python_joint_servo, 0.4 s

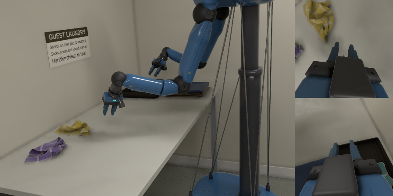R joints 27 23 84 56 -106 -99, 571 -267 172, 25 77 -59, 96 -14 23, 37. L joints 35 16 93 27 -91 -77, 555 423 112, 48 -22 -85, -67 -71 -20, 32. Torso joints 728. Base. Camera -262 1768 601, 39 -88 -27, -92 -38 -8
right.servo_j([0.473, 0.394, 1.458, 0.984, -1.859, -1.720])
right.gripper.move(0.037)
left.servo_j([0.609, 0.278, 1.624, 0.472, -1.587, -1.337])
left.gripper.move(0.032)
torso.move(0.728)
base.move(0.000, 0.000, 0.000)

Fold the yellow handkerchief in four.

right.servo_j([0.385, 0.375, 1.336, 1.183, -1.853, -1.654])
left.servo_j([0.691, 0.332, 1.475, 0.527, -1.466, -1.167])
